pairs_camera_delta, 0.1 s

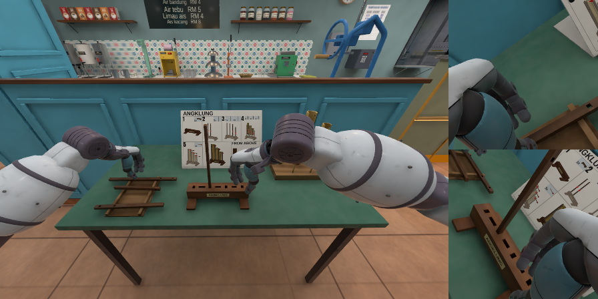R 63 119 512, 0 84 54, -57 -44 69, 32, tips 21 32 153, 30 84 154, 6 84 154. L -393 102 671, 0 84 55, 1 55 -84, 25, tips 22 -35 153, 30 -80 154, 6 -80 155. Base. Head 0 33. Camera 517, 0 -84 -55

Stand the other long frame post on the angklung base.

R: position x=+0 y=+0 z=+0 thumb thumb_x=+0 thumb_y=+0 thumb_z=+0 index index_x=+0 index_y=+0 index_z=+0 middle middle_x=+0 middle_y=+0 middle_z=+0 | L: position x=+0 y=+11 z=+7 grip=+1 thumb thumb_x=+0 thumb_y=+0 thumb_z=+0 index index_x=+0 index_y=+0 index_z=+0 middle middle_x=+0 middle_y=-1 middle_z=+0
